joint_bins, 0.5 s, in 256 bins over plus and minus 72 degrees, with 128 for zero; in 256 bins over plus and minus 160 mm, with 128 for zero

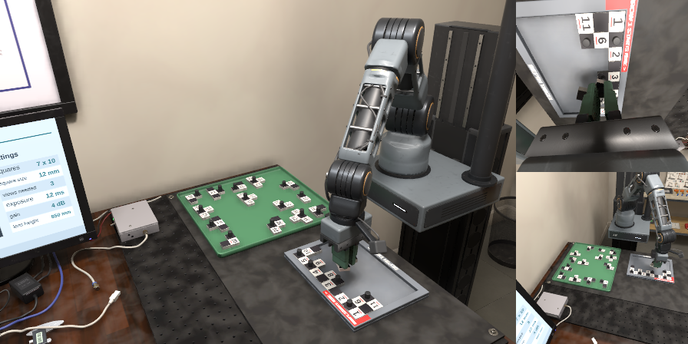R joints -32 36 100 0 44 -66, 465 250 867, 1 0 -100, 99 14 1, 11. Torso joints 475. Base. Camera 936 817 1441, -39 -80 -45, -89 46 -4

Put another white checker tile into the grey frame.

122 138 119 127 128 103 0 128 128 128 128
